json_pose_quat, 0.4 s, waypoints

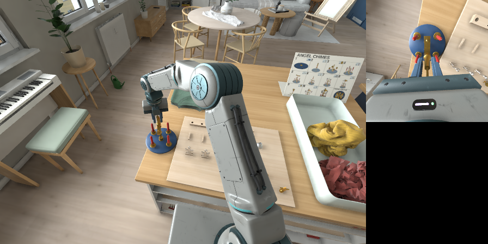R 528 384 178, 0 0 -100, 34 -94 0, 22. Base. Head 10 48. Camera 1 164 783, 66 11 -74, 17 -99 0
{"arm": {"position": [0.528, 0.384, 0.178], "rotation": [0.000, -0.985, -0.172, 0.002], "gripper": 0.022}, "base": [0.000, 0.000, 0.000], "head": [0.173, 0.839]}

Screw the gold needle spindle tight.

{"arm": {"position": [0.529, 0.383, 0.178], "rotation": [0.001, -0.986, -0.169, 0.002], "gripper": 0.002}}
